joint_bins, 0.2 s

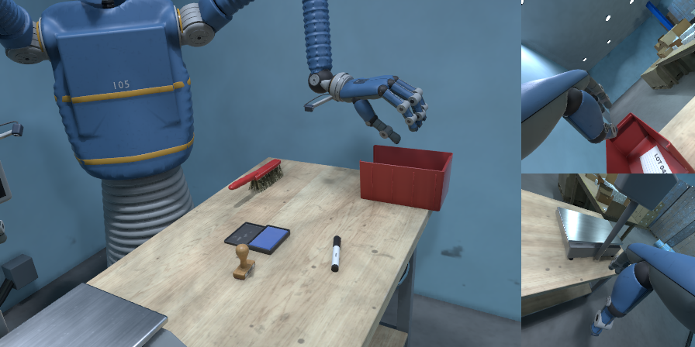R joints 127 3 0 94 -8 4 4, 804 -288 961, 0 0 -100, 100 0 0, 154, tips 26 -17 196, 37 167 198, 7 168 200, -22 169 194. L joints 141 47 -22 114 -12 67 -25, 640 778 1032, 49 47 -73, -70 -30 -65, 51, tips 26 -35 198, 36 -113 200, 7 -112 199, -22 -114 194. Torso joints 336. Camera 1718 124 1439, -90 19 -39, 24 97 -8

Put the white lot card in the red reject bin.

127 128 128 127 128 128 128 255 128 128 128 128 128 128 128 128 128 128 128 128 134 126 124 132 128 127 128 133 128 131 128 128 123 128 128 122 128 128 121 128 129
